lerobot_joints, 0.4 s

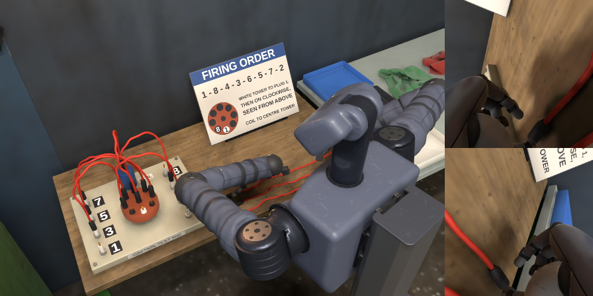R joints 77 80 -119 123 12 -77 72, 395 -473 41, -11 -56 -82, 98 -20 0, 16, tips 16 25 124, 16 69 125, 6 43 74, -10 40 66, -21 39 59. L joints 73 -1 -109 90 31 -100 76, 495 -16 40, 12 56 -82, -98 21 -1, 16, tips 16 -25 124, 15 -69 126, 6 -44 74, -10 -41 66, -22 -39 59. Torso joints 680. Base. Camera -308 571 1218, 59 -41 -70, -62 -78 -6
{"right_j1.pos": 76.7, "right_j2.pos": 80.0, "right_j3.pos": -118.8, "right_j4.pos": 123.2, "right_j5.pos": 11.8, "right_j6.pos": -76.6, "right_j7.pos": 72.5, "right_grip.pos": 17, "right_thumb_x.pos": 15.7, "right_thumb_y.pos": 25.3, "right_thumb_z.pos": 123.9, "right_index_x.pos": 15.5, "right_index_y.pos": 69.3, "right_index_z.pos": 125.4, "right_middle_x.pos": 6.0, "right_middle_y.pos": 43.2, "right_middle_z.pos": 74.3, "right_ring_x.pos": -9.8, "right_ring_y.pos": 39.8, "right_ring_z.pos": 66.1, "right_little_x.pos": -21.3, "right_little_y.pos": 38.7, "right_little_z.pos": 59.2, "left_j1.pos": 73.4, "left_j2.pos": -0.8, "left_j3.pos": -109.2, "left_j4.pos": 89.8, "left_j5.pos": 31.4, "left_j6.pos": -99.9, "left_j7.pos": 75.6, "left_grip.pos": 17, "left_thumb_x.pos": 15.5, "left_thumb_y.pos": -25.0, "left_thumb_z.pos": 124.3, "left_index_x.pos": 15.0, "left_index_y.pos": -69.3, "left_index_z.pos": 125.6, "left_middle_x.pos": 6.2, "left_middle_y.pos": -43.7, "left_middle_z.pos": 74.0, "left_ring_x.pos": -10.1, "left_ring_y.pos": -40.6, "left_ring_z.pos": 65.5, "left_little_x.pos": -21.7, "left_little_y.pos": -39.3, "left_little_z.pos": 59.3, "t1.pos": 680.2, "forward.pos": 0.0, "left.pos": 0.0, "turn_left.pos": 0.0}

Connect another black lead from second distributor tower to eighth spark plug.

{"right_j1.pos": 75.6, "right_j2.pos": 78.9, "right_j3.pos": -119.1, "right_j4.pos": 122.2, "right_j5.pos": 11.1, "right_j6.pos": -76.4, "right_j7.pos": 73.8, "right_grip.pos": 16, "right_thumb_x.pos": 16.4, "right_thumb_y.pos": 25.5, "right_thumb_z.pos": 124.1, "right_index_x.pos": 15.4, "right_index_y.pos": 69.1, "right_index_z.pos": 125.4, "right_middle_x.pos": 6.0, "right_middle_y.pos": 43.4, "right_middle_z.pos": 74.6, "right_ring_x.pos": -9.9, "right_ring_y.pos": 39.7, "right_ring_z.pos": 65.5, "right_little_x.pos": -20.8, "right_little_y.pos": 38.8, "right_little_z.pos": 58.9, "left_j1.pos": 72.5, "left_j2.pos": -1.0, "left_j3.pos": -109.7, "left_j4.pos": 89.0, "left_j5.pos": 30.7, "left_j6.pos": -99.4, "left_j7.pos": 75.8, "left_grip.pos": 17, "left_thumb_x.pos": 15.9, "left_thumb_y.pos": -25.2, "left_thumb_z.pos": 123.9, "left_index_x.pos": 15.0, "left_index_y.pos": -69.3, "left_index_z.pos": 125.7, "left_middle_x.pos": 6.1, "left_middle_y.pos": -43.9, "left_middle_z.pos": 74.3, "left_ring_x.pos": -10.1, "left_ring_y.pos": -40.6, "left_ring_z.pos": 65.7, "left_little_x.pos": -21.2, "left_little_y.pos": -39.6, "left_little_z.pos": 59.1, "t1.pos": 680.1, "forward.pos": -0.1, "left.pos": 0.0, "turn_left.pos": 0.0}
